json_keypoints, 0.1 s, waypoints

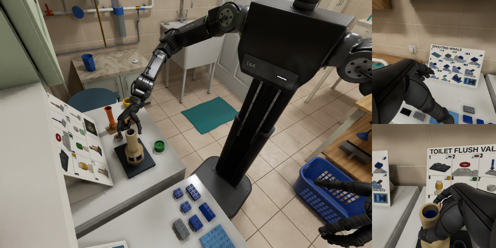R 529 -284 1041, 30 64 -70, 91 -41 0, 38, tips 13 4 104, 13 74 105, 5 35 60, -8 34 54, -19 34 48. L 464 279 1257, 22 -60 -77, -94 -34 1, 81, tips 13 10 103, 18 -89 104, 3 -90 105, -11 -90 102, -24 -88 86. Base. Camera 750 148 1581, -56 -42 -71, -67 74 9
{"right": {"points": [493.6, -361.2, 1125.6, 502.9, -271.9, 1040.9, 555.5, -295.8, 1041.2], "thumb": [12.6, 4.2, 104.2], "index": [12.9, 73.9, 105.3], "middle": [5.2, 35.3, 60.1], "ring": [-8.1, 33.7, 53.5], "little": [-18.5, 33.6, 48.1]}, "left": {"points": [437.9, 351.2, 1349.2, 416.5, 261.6, 1257.4, 511.0, 295.9, 1256.9], "thumb": [12.6, 10.3, 103.3], "index": [17.7, -89.0, 104.3], "middle": [3.3, -89.5, 105.3], "ring": [-10.6, -90.1, 102.1], "little": [-23.7, -87.9, 85.7]}, "base": [0.0, 0.0, 0.000]}

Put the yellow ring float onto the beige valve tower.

{"right": {"points": [495.7, -361.0, 1125.7, 502.9, -271.9, 1040.6, 556.1, -295.1, 1040.6], "thumb": [12.5, 4.3, 104.2], "index": [12.9, 73.7, 105.3], "middle": [4.8, 37.9, 68.1], "ring": [-8.1, 33.7, 55.3], "little": [-18.0, 33.1, 49.3]}, "left": {"points": [437.6, 353.0, 1349.0, 416.1, 263.3, 1257.3, 510.7, 297.6, 1256.7]}, "base": [0.0, -0.2, -0.002]}
